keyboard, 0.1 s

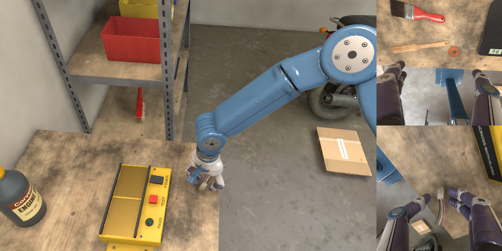R 65 734 418, 1 100 0, -84 1 55, 32, tips 0 -25 146, 12 24 147, -12 24 147. L -45 540 -229, 0 100 0, 9 0 100, 126, tips 0 75 145, 12 -74 147, -12 -74 147. Camera 761, 2 75 66, 100 -2 0

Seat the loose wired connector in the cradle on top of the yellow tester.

R> f2
